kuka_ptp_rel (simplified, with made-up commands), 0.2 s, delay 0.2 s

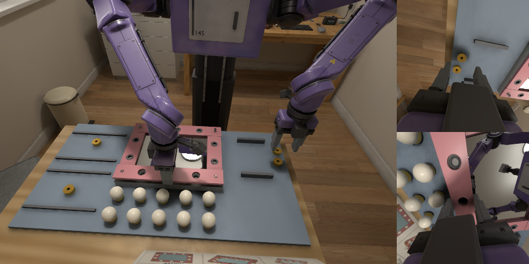R joints 109 7 37 73 -32 -62 145, 574 -94 884, 0 0 -100, -100 -6 0, 47. L joints 131 39 27 113 -52 -59 67, 461 242 926, 0 0 -100, 7 -100 0, 54. Torso joints 790. Base. Camera 920 18 1398, -71 -6 -70, -11 99 3

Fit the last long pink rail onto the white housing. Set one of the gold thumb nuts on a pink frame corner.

R: PTP_REL {A1 -0.76, A2 -0.05, A3 0.30, A4 -0.44, A5 -0.64, A6 0.06, A7 0.23}
R: GRIP(29.9)
L: PTP_REL {A1 -0.02, A2 0.04, A3 -0.01, A4 -0.02, A5 -0.01, A6 0.01, A7 -0.05}
